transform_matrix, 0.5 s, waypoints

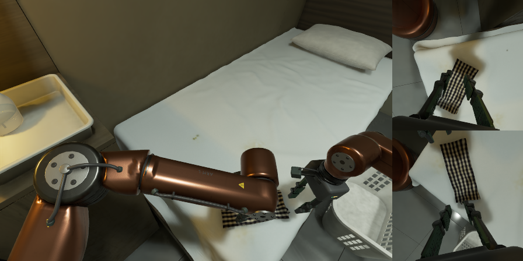R 660 -321 658, -1 7 -100, 99 17 0, 38. L 630 -122 643, 0 2 -100, 95 31 0, 38. Camera 405 2 1293, 66 2 -75, 3 -100 0
right matrix: -0.166 0.986 -0.012 0.660 0.983 0.166 0.074 -0.321 0.075 0.001 -0.997 0.658; gripper: 0.038
left matrix: -0.311 0.950 -0.005 0.630 0.950 0.311 0.022 -0.122 0.023 0.002 -1.000 0.643; gripper: 0.038

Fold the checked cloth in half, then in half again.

right matrix: -0.167 0.986 -0.011 0.661 0.983 0.168 0.076 -0.315 0.076 0.002 -0.997 0.650
left matrix: -0.184 0.983 -0.011 0.623 0.982 0.184 0.032 -0.104 0.034 -0.005 -0.999 0.649
